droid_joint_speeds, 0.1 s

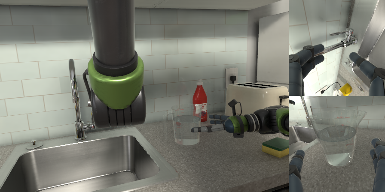R joints 24 -9 91 82 -94 -2, 524 -180 88, 85 49 -18, 50 -86 0, 126, tips 0 -75 146, 12 74 147, -12 74 147. L joints -10 26 94 -14 -111 15, 714 186 214, 76 25 -60, -62 0 -78, 49, tips 0 34 145, 12 -33 147, -12 -33 147. Torso joints 754. Camera -119 259 344, 94 -30 -18, -32 -95 -6

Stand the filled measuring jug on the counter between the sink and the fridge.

[0.16, -0.11, 0.28, 0.01, -0.18, 0.15, 0.00, 0.000, 0.000, 0.000, 0.000, 0.000, 0.000, 0.000, 0.000, 0.000, 0.00, 0.00, -0.01, 0.00, 0.00, 0.00, 0.61, 0.000, 0.000, 0.000, 0.000, 0.000, 0.000, 0.000, 0.000, 0.000, 0.000]
